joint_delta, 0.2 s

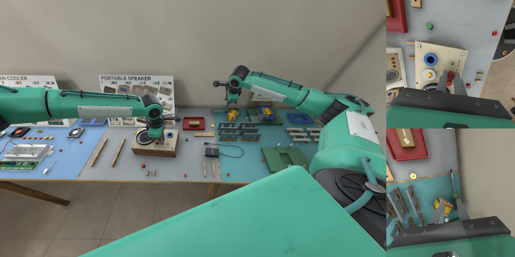R joints 70 64 -71 101 63 -80 146, 642 -431 142, 35 -13 -93, 88 -30 37, 30. L joints 101 14 -113 100 97 -68 -32, 525 -12 104, 0 0 -100, -91 42 0, 17. Torso joints 625. Base. Head -20 49. Camera 129 -29 611, 62 -23 -75, -34 -94 0

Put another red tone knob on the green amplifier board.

L494499497497495503500491 B500500500 E500500
